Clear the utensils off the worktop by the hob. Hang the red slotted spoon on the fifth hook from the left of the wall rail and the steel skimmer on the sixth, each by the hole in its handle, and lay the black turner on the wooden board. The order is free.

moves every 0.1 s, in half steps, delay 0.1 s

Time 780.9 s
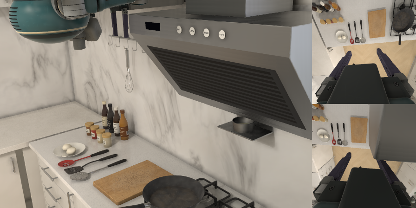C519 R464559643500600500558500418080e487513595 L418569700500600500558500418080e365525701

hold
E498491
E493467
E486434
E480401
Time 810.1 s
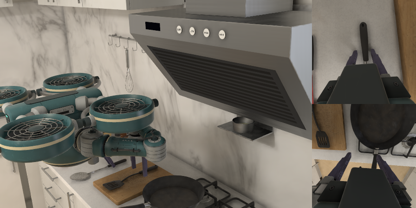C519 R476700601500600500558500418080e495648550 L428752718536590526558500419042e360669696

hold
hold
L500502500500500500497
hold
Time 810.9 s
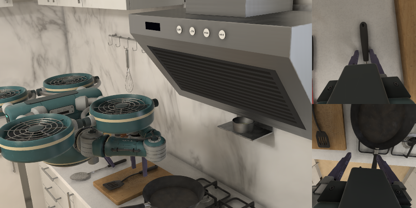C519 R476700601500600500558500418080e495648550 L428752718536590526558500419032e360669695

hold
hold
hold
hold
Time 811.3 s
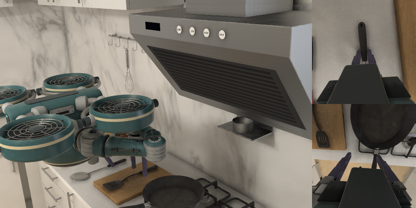C519 R476700601500600500558500418080e495648550 L428752717536590526558500419020e360669695

hold
L502496499
L503486500
L505476504
L504470505
L505466504
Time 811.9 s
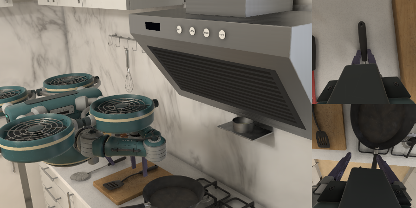C519 R476700601500600500558500418080e495648550 L428749718536590526558500419020e359668696

L505464504
L505464504
L505468504
L505472504
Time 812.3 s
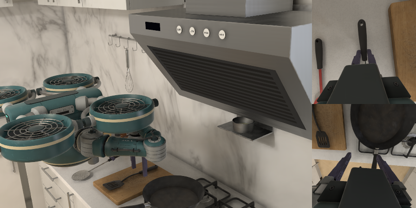C519 R476700601500600500558500418080e495648550 L430742718536590526558500419020e358664697

L504478502
L502488503
hold
hold
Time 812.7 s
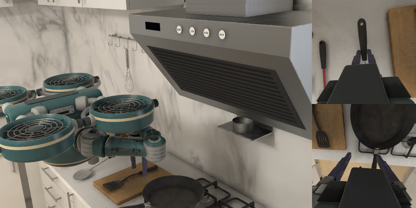C519 R476700601500600500558500418080e495648550 L430738719536590526558500419020e358662697

L500500500
L500502500
L499508498
L496514498
L495520496
L496522495
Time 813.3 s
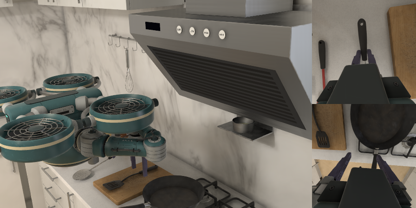C519 R476700601500600500558500418080e495648550 L430739719536590526558500419020e358663697

L496524495
L495526496
L494528499
L496528498
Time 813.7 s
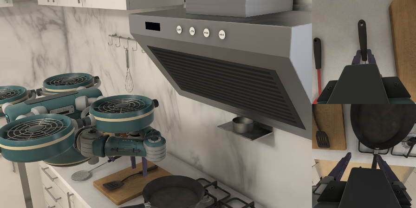C519 R476700601500600500558500418080e495648550 L429745718536590526558500419020e358665696

L496526498
L496524498
L499522498
L499518498500500500516
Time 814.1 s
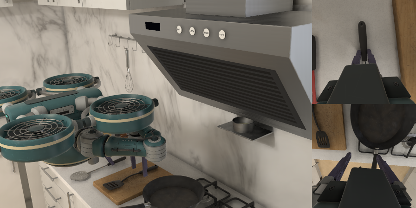C519 R476700601500600500558500418080e495648550 L428751717536590526558500419020e359668696

hold
hold
hold
hold
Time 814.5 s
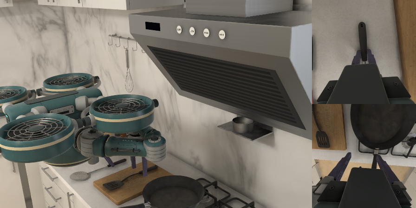C519 R476700601500600500558500418080e495648550 L428752717536590526558500419020e360669695

hold
hold
hold
L493502501500500503500
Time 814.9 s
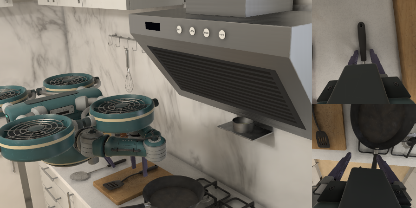C519 R476700601500600500558500418080e495648550 L428752717536590525558500419036e360669695

L486500495496500505500
L481498489495500506500
L479496483495500506500
L477496483496500508500
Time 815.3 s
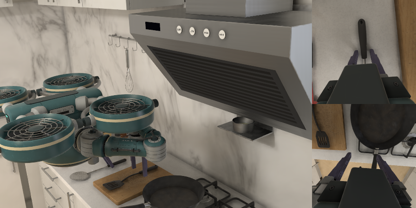C519 R476700601500600500558500418080e495648550 L426752716533591524558500419036e359668695

L475500481495498509500
L477502483493498508500
L479504486495500506500
L484506489496500505500
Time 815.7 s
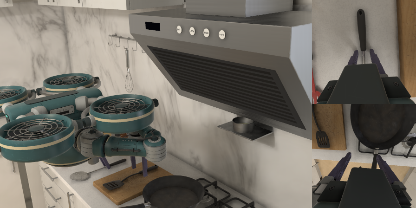C519 R476700601500600500558500418080e495648550 L421752712528594521559500419036e357666696

L489506493496500505500
hold
hold
L497502500500500500490
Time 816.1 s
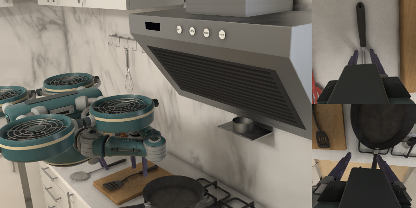C519 R476700601500600500558500418080e495648550 L419753711525595518559500419036e357666696

L497500500500500500464
hold
hold
hold
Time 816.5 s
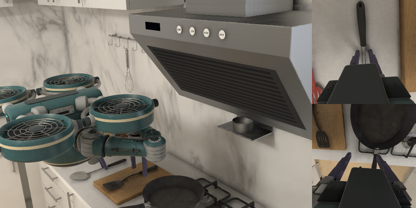C519 R476700601500600500558500418080e495648550 L418753711525595518559500419023e357665696

hold
hold
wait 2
L500492500
L501482502
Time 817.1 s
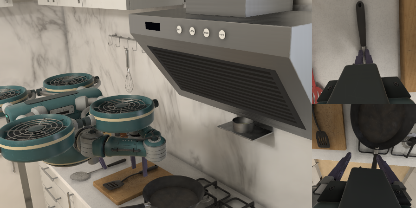C519 R476700601500600500558500418080e495648550 L418753711525595518559500419008e357666696

L502474503
L504470505
L505466506
L506464505
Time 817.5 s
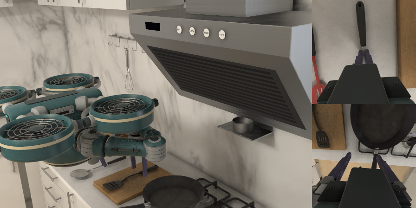C519 R476700601500600500558500418080e495648550 L419748711525595519559500419008e356663696

L508466504
L511468504
L509472505
L506478505
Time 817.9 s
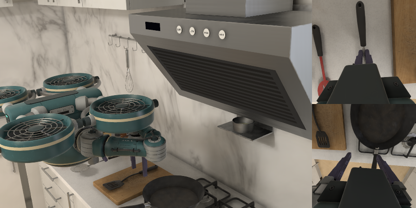C519 R476700601500600500558500418080e495648550 L421740712525595519559500419008e355660697

L504486505
L501496502
hold
hold
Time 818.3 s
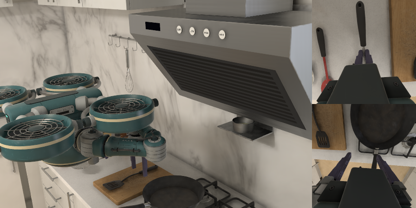C519 R476700601500600500558500418080e495648550 L421737713525595518559500419008e355659697

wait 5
R500498500 L500498500
R500492500e500490500 L500492500e503488500
R500484500 L500482500
R500476500e500472500 L500472500e501472502
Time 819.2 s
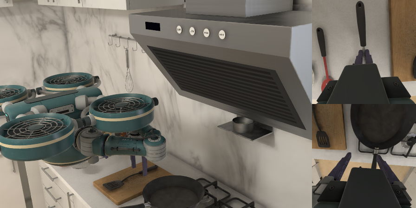C519 R476699601500600500558500418080e495647550 L421736713525595519559500419008e355658697

R500466500e500464500 L499464498e501464502
R501456502e500458500 L501456502e500458500
R500450500e501454502 L500450500498500501500e500456500
R500454500e500456500 L500454500e500456500
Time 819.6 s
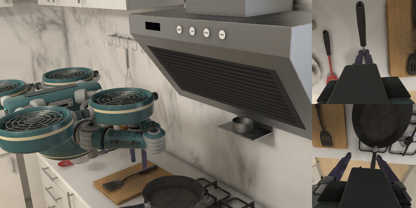C519 R476691601500600500558500418080e495640550 L421728713525595518559500419008e355651697

R500458500e500458500 L500456500e500456500
R500456500e500456500 L499456498e500456500
R500454500e500456500 L500454500e500456500
R500456500e500456500 L500456500e500456500
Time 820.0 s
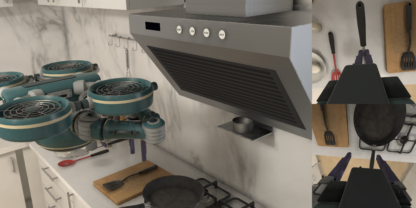C519 R476681601500600500558500418080e495630550 L421718713525595518559500419008e355641697

R500458500e500456500 L500456500e500456500
R500460500e500458500 L500460500e500458500
R500458500e500458500 L500458500e500458500
R500456500e500458500 L500456500e500456500
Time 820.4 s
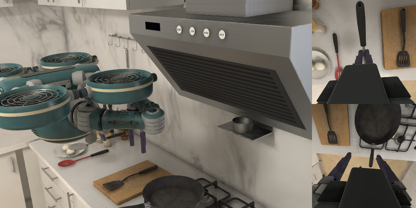C519 R476672601500600500558500418080e495621550 L421709713525595518559500419008e355632697

R500454500e500454500 L500452500e500454500
R500460500e500456500 L500458500e500456500
R500460500e500458500 L500458500e500458500
R500458500e500458500 L500458500e500458500
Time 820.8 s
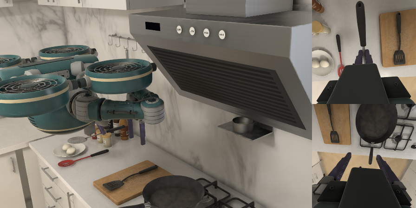C519 R476662601500600500558500418080e495611550 L421699713525595518559500419008e355622697

R500456500e500458500 L500456500e500456500
R500454500e500456500 L500454500e500454500
R500454500e500454500 L500454500e500454500
R500456500e500454500 L500456500e500456500
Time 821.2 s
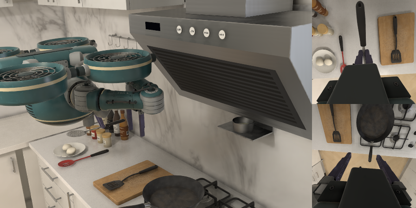C519 R476653601500600500558500418080e495602550 L421690713525595518559500419008e355613697

R500456500e500456500 L500456500e500456500
R500458500e500458500 L500458500e500458500
R500458500e500458500 L500456500e500458500
R500460500e500458500 L500460500e500458500
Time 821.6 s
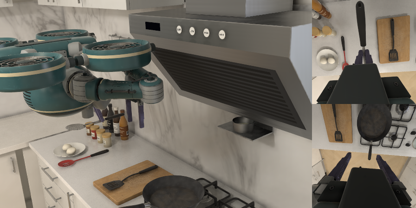C519 R476643601500600500558500418080e495592550 L421680713525595518559500419008e355603697

R500468500e500462500 L500468500e503462500
R500476500e500470500 L500476500e503470500
R500488500 L500486500
hold
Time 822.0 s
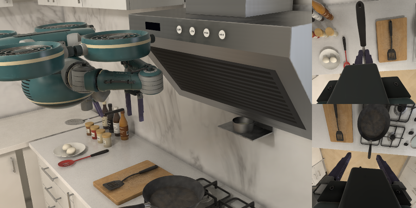C519 R476637601500600500558500418080e495584550 L421674713525595518559500419008e356595697

R500498500
hold
hold
hold
E497487
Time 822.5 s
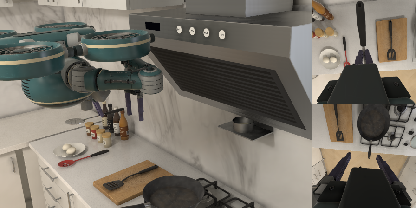C519 R476637601500600500558500418080e495584550 L421674713525595518559500419008e356595697

E490461
E481427
E472395
E466373
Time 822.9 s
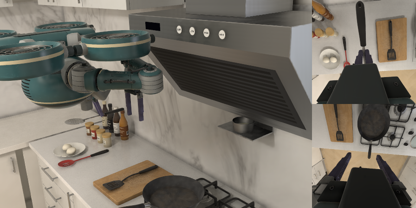C519 R476637601500600500558500418080e495584550 L421674713525595518559500419008e356595697

E464363
E466370
E472391
E480425
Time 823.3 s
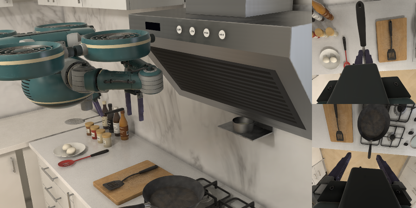C519 R476637601500600500558500418080e495584550 L421674713525595518559500419008e356595697

hold
hold
hold
hold
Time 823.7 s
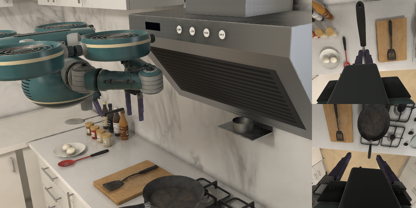C519 R476637601500600500558500418080e495584550 L421674713525595518559500419008e356595697

hold
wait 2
L513488510501502498500
L526476518502502497500
L535468520502502497500
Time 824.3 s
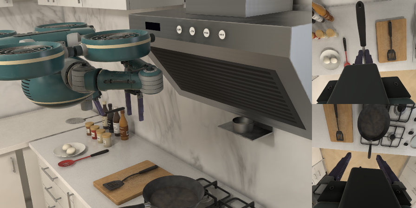C519 R476637601500600500558500418080e495584550 L423672714526595518558500419008e356595697

L538464519502500497500
L542458520504500495500
L544452522505500494500
L544448524505500494500
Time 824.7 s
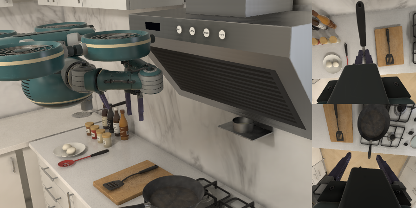C519 R476637601500600500558500418080e495584550 L432664718529594520558500418008e360597699

L546444523505500494500
L547442521505500494500
L546440523505500494500
L542438520505500494500
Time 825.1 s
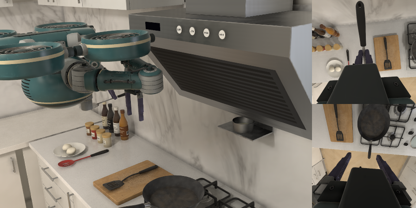C519 R476637601500600500558500418080e495584550 L442652723533592523558500418008e366597700

L542434518505500494500
L539434518505500494500
L538430517506500492500
L535432514506500492500
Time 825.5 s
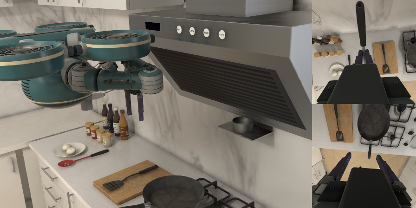C519 R476637601500600500558500418080e495584550 L450638727537589526557500418008e374596702

L533434513506500492500
L529438512505500491500
L525442510505500491500
L524446506505500494500
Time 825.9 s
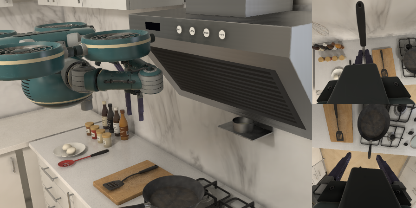C519 R476637601500600500558500418080e495584550 L457624730542586529557500418008e380593703

L522448504505500494500
L520452500505500494500
L520458498506500492500e513484500
L518464496505500494500
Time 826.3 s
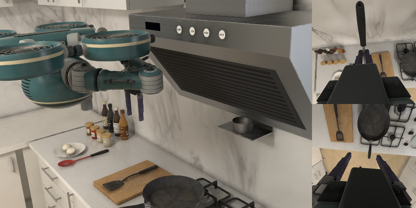C519 R476637601500600500558500418080e495584550 L462613730546583532557500418008e385590703

L515468497505500494500
L512476494505500494500
L511480493503500492500
L509484495
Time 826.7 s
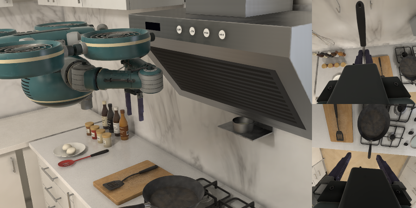C519 R476637601500600500558500418080e495584550 L465607729550579536558500418008e387588703

L508486493
L506490492
L506494492
L505496491
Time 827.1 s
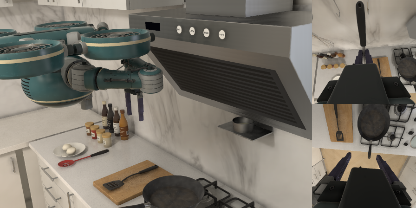C519 R476637601500600500558500418080e495584550 L466605728551578536558500418008e388587703

L503498492e512508497
hold
L501500498
hold
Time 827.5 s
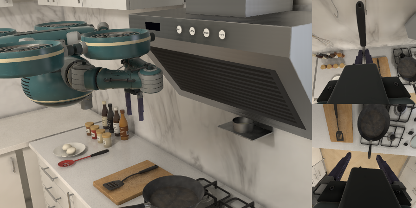C519 R476637601500600500558500418080e495583550 L467604727551578536558500418008e390588702

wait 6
L502500497
L506500492
L506500489
L506500489
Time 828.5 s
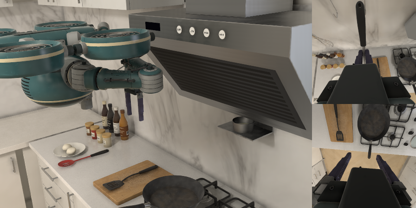C519 R476637601500600500558500418080e495583550 L468604726551578536557500418008e391588702

L506500489
L505500491
L505502494
L505502494
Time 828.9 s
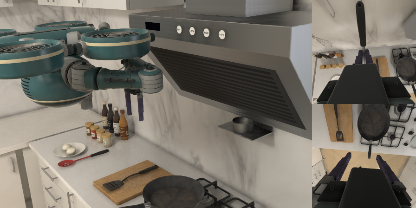C519 R476637601500600500558500418080e495583550 L469605724551578536558500418008e392588702

L502502497
hold
L500502500
hold
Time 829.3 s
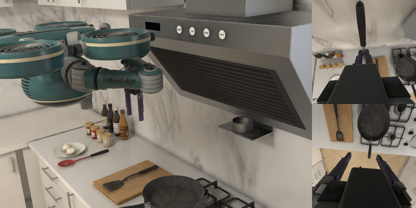C519 R476637601500600500558500418080e495583550 L469605723551578536557500418008e392589702

hold
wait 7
L500500503
L500504503
L502506501
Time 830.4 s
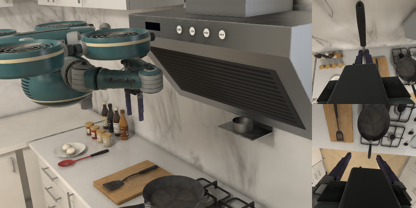C519 R476637601500600500558500418080e495583550 L469605723551578536557500418008e392589702

L503506500
L503508500
L502508501
L502508501
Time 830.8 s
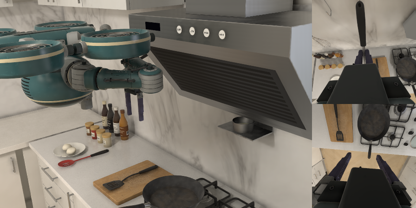C519 R476637601500600500558500418080e495583550 L470607723551578536557500418008e392590701

hold
hold
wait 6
L500504500
L500508500
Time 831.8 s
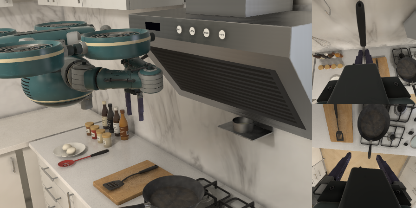C519 R476637601500600500558500418080e495583550 L470608723551578536558500418008e392590701

L500512500501500498500
L502512501502500497500
L504516505506500492500
L508520506510500487500
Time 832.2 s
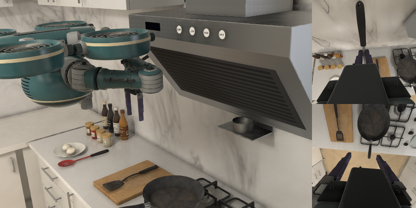C519 R476637601500600500558500418080e495583550 L470610723552577536558500418008e391592701

L509524507512500484500
L511524509512500481500
L511524509512500481500
L511520509512500481500
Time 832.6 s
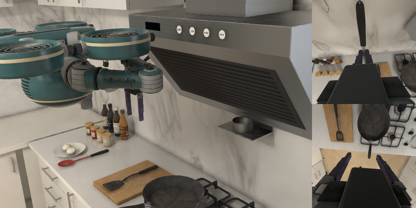C519 R476637601500600500558500418080e495583550 L472615725560568543558500418008e385597701

L506512505509500489500
hold
hold
hold
